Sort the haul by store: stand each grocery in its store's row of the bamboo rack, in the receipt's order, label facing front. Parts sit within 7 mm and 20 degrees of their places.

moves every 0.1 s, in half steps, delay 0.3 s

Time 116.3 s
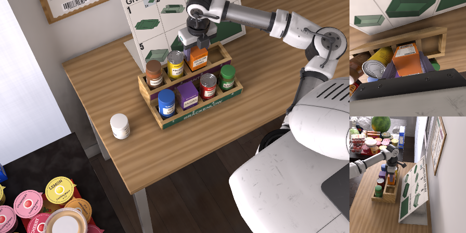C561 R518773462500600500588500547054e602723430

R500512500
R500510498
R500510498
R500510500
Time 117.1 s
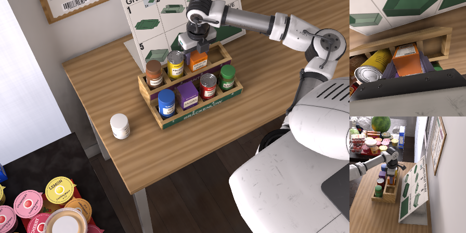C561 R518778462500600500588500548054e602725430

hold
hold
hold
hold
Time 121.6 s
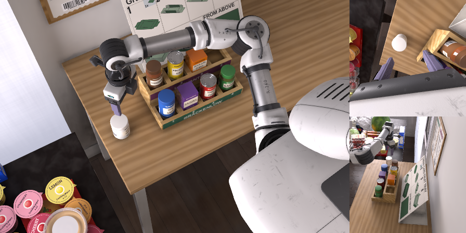C561 R462769414500600499537500593078e549718435

R488524490500496500500
R495512495
hold
hold
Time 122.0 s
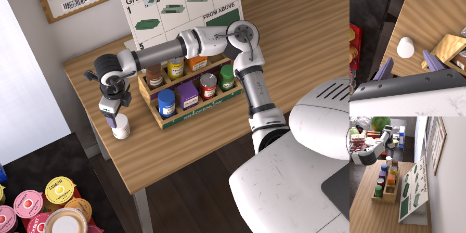C561 R457779410500600499531501595081e543722435

hold
R500502500
R500504500
R500514500
R500524500500500500497
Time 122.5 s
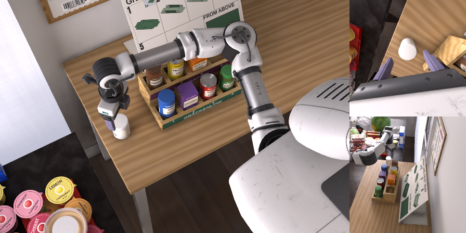C561 R456780409500600499531501595081e543723435

R498536500
R498542500
R498546500
R498546498
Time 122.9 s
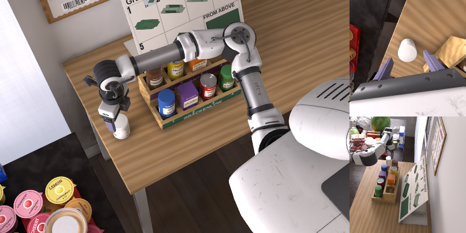C561 R456784409500600499531501595081e542724436

R498540498
R498530498
R500520500
hold
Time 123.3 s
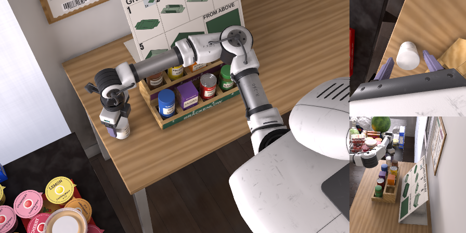C561 R456793409500600499531501595078e542729436

R502502502
hold
R500500500
hold
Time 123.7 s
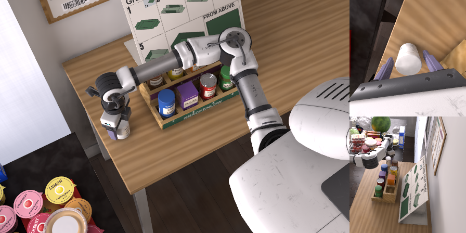C561 R455797409500600499531501595078e541731437

R500500500500500500495
hold
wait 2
R500500500500500500495
hold
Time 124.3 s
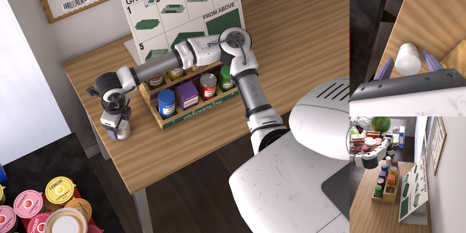C561 R456797409500600499531501595075e541731437

R500500500500500500495
hold
R500500500500500500495
hold
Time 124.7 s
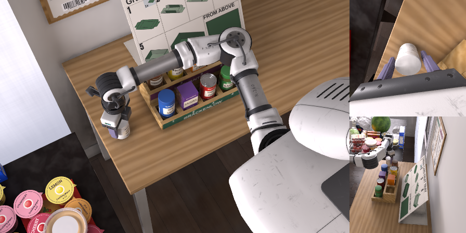C561 R456797409500600499531501595063e541731437

R500500500500500500495
hold
R500500500500500500495
hold
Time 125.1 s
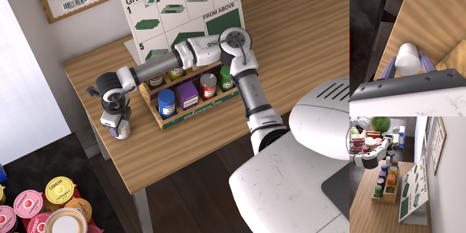C561 R456797409500600499531501595056e541731437

R500500500500500500495
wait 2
R500498500
R498494500
R500478500
R502462500
R504446501
R506436501500502500500
R513426506500504500500
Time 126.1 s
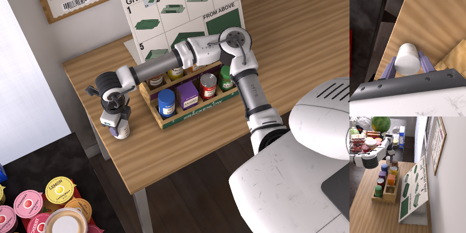C561 R455795409500600499531501595055e541730437

R520424512500506500500
R526420515500508500500
R526418513500510500500
R528420515500512500500
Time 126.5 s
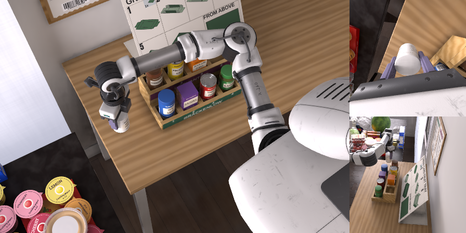C561 R457783410500600499532501595055e544724436

R530424517500512500500
R537432522500512500500e537476496
R548440526500514498500
R557450534500518498500
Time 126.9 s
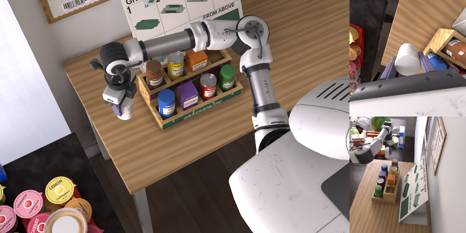C561 R462766413499600500538501592055e550715435

R563458537500520500500
R564470543500520500500
R565480548500520500500
R564492551498518498500
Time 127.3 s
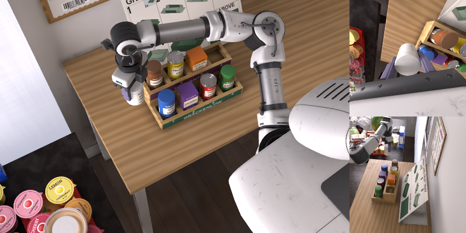C561 R472754418499600500548500588055e559710434

R564500553500518500500
R561504557500516500500
R559506561500516500500
R561506559500516498500
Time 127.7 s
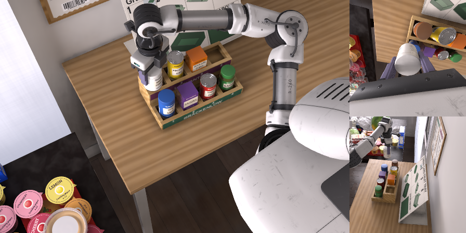C561 R485749427499600500560501580055e574709433

R567506558500516498500
R568504556500516500500
R567502558500516500500
R566504556500518500500
